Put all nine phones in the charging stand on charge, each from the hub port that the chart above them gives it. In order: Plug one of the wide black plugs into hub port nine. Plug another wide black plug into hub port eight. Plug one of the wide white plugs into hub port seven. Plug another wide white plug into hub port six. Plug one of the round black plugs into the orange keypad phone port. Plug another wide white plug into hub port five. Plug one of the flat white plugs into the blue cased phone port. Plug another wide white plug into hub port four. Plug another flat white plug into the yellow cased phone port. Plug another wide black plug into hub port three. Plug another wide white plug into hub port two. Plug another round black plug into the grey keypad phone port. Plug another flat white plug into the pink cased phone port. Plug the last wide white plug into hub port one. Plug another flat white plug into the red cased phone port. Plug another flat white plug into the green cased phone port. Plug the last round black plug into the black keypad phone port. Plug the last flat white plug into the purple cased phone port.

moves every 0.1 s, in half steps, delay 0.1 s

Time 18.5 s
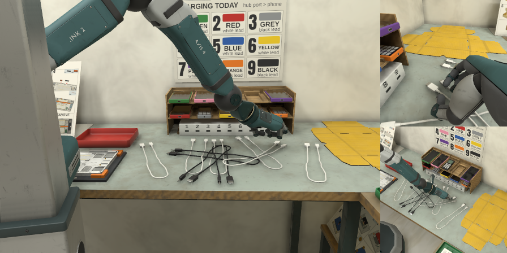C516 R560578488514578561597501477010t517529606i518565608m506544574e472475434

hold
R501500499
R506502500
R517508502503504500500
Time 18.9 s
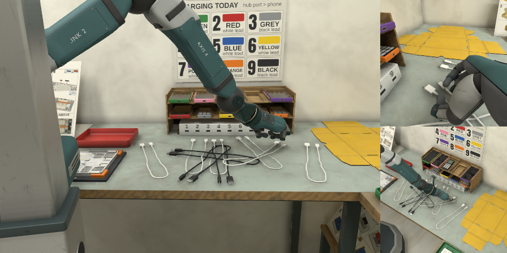C516 R562579487515578561597500476010t517529606i518565608m506544574e472475433

R533516503506506500500
R543524504507506498500
R544528503507506498500
R533530503506504497500
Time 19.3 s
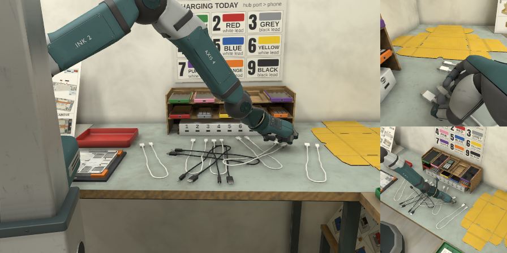C516 R568583488517576563596500473010t517529606i518565608m506544574e476481434

R517528502
R506518500
R501506499
hold
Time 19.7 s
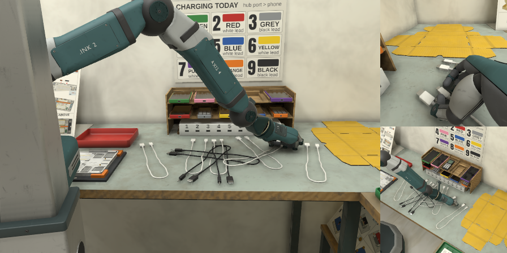C516 R573588489520574564596500471010t518529606i518565608m506544574e479487435

Rt500499500
hold
Rt499499501
Rt499504501i500495500
hold
Rt499504500i500495500
Rt500503500i501495500
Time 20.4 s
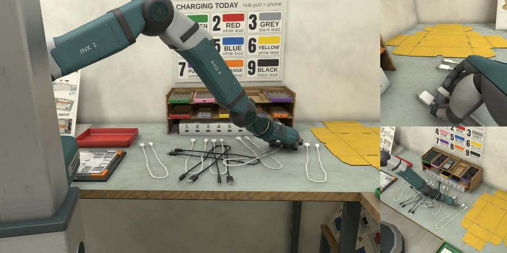C516 R573588489520574564596500471009t518530607i518563608m506544574e479487435

Ri501495500
Rt500499500i500499500
Rt500507496i501492495m500500499
Rt501515492i503485491m500500497
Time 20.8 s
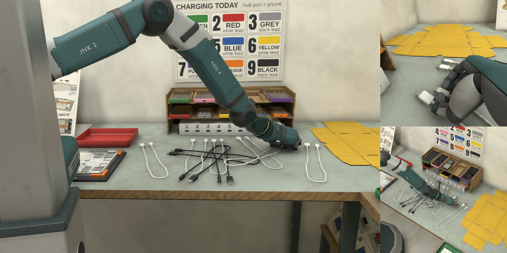C516 R573588489520574564596500471004t518532607i519558609m506544574e480487435

Rt502520488i504481487
Rm500500497
Rt502520488i504481487m500500497
Rm500500497
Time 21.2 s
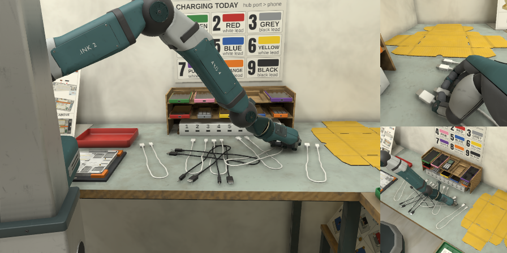C516 R573588488520574564596500471001t519534606i519557608m506544571e480487435

Rm500500497
hold
R500496500t502520487i504480486m500500497
R501484499
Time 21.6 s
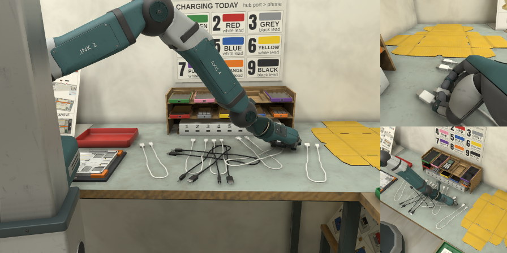C516 R573588488520574564596500471001t519535606i519557608m506544568e480487435

R500476497
R498472496500500500500m500500497
R503470491496500502500
R508470486490496505500
